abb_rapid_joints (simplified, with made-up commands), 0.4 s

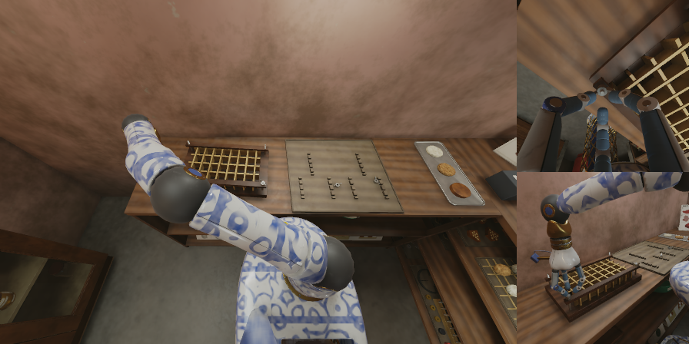R joints -78 56 -44 66 37 71 113, 388 486 118, 0 0 -100, 24 -97 0, 22, tips 0 -20 146, 17 8 146, -15 8 146. Torso joints 497. Base. Head 0 57. Camera 10 151 728, 54 0 -84, 0 -100 0
MoveAbsJ [-77.9,55.8,-43.5,65.9,36.8,71.5,112.7], v10, fine, tool0;
g_MoveTo 21.7;
Set_thumb [0.0,-20.0,146.0];
Set_index [17.3,8.5,146.0];
Set_middle [-15.1,8.4,145.9];
Set_torso [497.1];
Set_base [0.0,0.0,0.0];
Set_head [0.1,57.3];

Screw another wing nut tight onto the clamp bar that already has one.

MoveAbsJ [-71.8,52.9,-32.2,65.1,26.9,69.1,64.1], v150, fine, tool0;
g_MoveTo 26.1;
Set_thumb [0.0,-20.5,145.9];
Set_index [18.4,10.9,147.1];
Set_middle [-18.4,10.2,146.4];
Set_head [0.2,57.2];
